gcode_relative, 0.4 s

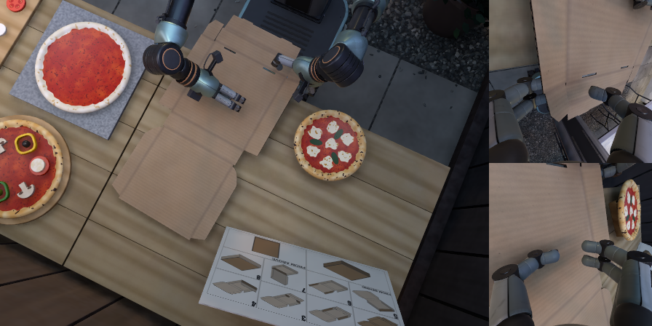R 565 36 34, -13 68 -72, 25 73 64, 29, tips 0 -24 129, 12 23 131, -12 23 131. L 440 129 30, -4 -47 -88, -8 -88 47, 50, tips 0 34 131, 12 -34 132, -12 -32 132. Base. Camera 853 206 1086, -14 -7 -99, -44 90 0

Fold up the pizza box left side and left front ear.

T1 G91 G1 X-0.1 Y0.3 Z-2.5 A0.0 B0.0 C0.0 S36.7
T1 M100 (thumb) 0.0 -1.2 0.9
T2 G91 G1 X0.0 Y0.0 Z0.0 A0.0 B0.0 C0.0 S35.0
